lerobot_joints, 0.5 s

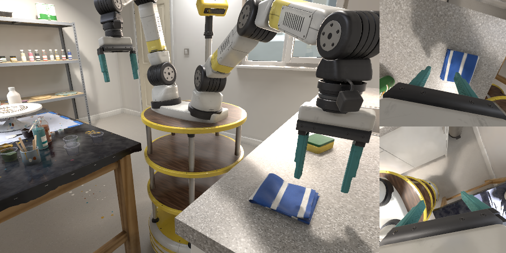R joints 5 1 27 116 0 61 -59, 437 -15 1125, 3 17 -98, 99 -16 0, 108. L joints 55 45 10 54 -14 74 -44, 499 691 980, 0 0 -100, 2 -100 0, 71. Camera 960 722 1224, -74 -58 -33, -61 79 -1
{"right_j1.pos": 4.8, "right_j2.pos": 0.7, "right_j3.pos": 26.8, "right_j4.pos": 116.0, "right_j5.pos": -0.3, "right_j6.pos": 61.2, "right_j7.pos": -58.7, "right_grip.pos": 98, "left_j1.pos": 55.2, "left_j2.pos": 45.2, "left_j3.pos": 10.5, "left_j4.pos": 54.4, "left_j5.pos": -14.1, "left_j6.pos": 74.4, "left_j7.pos": -44.3, "left_grip.pos": 64}

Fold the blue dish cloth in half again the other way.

{"right_j1.pos": 4.8, "right_j2.pos": 0.8, "right_j3.pos": 26.8, "right_j4.pos": 116.0, "right_j5.pos": -0.4, "right_j6.pos": 61.2, "right_j7.pos": -58.6, "right_grip.pos": 98, "left_j1.pos": 55.9, "left_j2.pos": 33.2, "left_j3.pos": 10.8, "left_j4.pos": 68.1, "left_j5.pos": -12.8, "left_j6.pos": 72.6, "left_j7.pos": -43.1, "left_grip.pos": 100}
